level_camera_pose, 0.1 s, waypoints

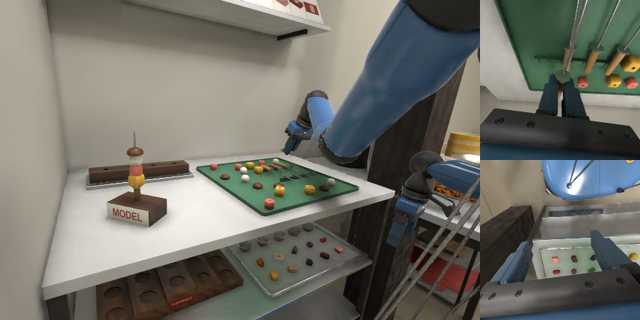R 498 372 637, -5 100 6, -78 0 -62, 94. L 208 203 949, -26 89 37, -88 -7 -47, 13. Camera 1129, 2 26 97, 100 -6 0
R624593409495600506422500438094 L552551487474589537412493453013

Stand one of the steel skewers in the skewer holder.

R624593409495600506421500438094 L536548481466586539407476472000
